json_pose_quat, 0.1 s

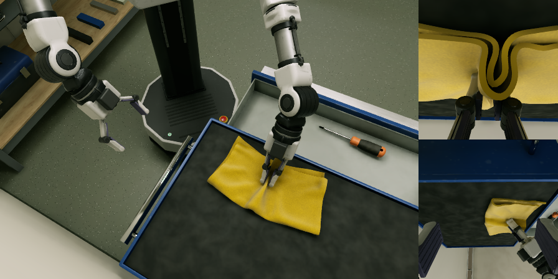R 659 -211 1116, 37 41 -83, -74 67 0, 96. L 820 79 984, 40 -38 -83, 70 72 1, 10. Camera 1087 -117 1766, -47 9 -88, 28 96 -5
{"right": {"position": [0.659, -0.211, 1.116], "rotation": [0.265, -0.389, 0.874, 0.119], "gripper": 0.096}, "left": {"position": [0.820, 0.079, 0.984], "rotation": [0.270, 0.362, 0.886, -0.105], "gripper": 0.010}}

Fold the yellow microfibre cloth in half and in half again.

{"right": {"position": [0.660, -0.211, 1.116]}, "left": {"position": [0.820, 0.078, 0.979], "rotation": [0.265, 0.361, 0.887, -0.107], "gripper": 0.005}}
